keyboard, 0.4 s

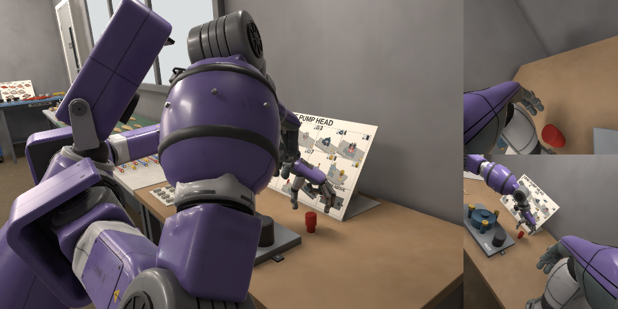R 45 195 499, 0 100 0, 60 0 80, 52, tips 15 13 124, 23 80 125, 6 81 125, -10 40 66. L 192 438 875, 0 100 0, -95 0 30, 70, tips 15 -4 125, 24 -89 126, 6 -90 125, -10 -40 66. Base. Camera 517, -2 30 95, 100 7 0

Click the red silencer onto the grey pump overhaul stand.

L> f14 x2 thumb 0 -3 0 index 0 2 0 middle 1 4 0
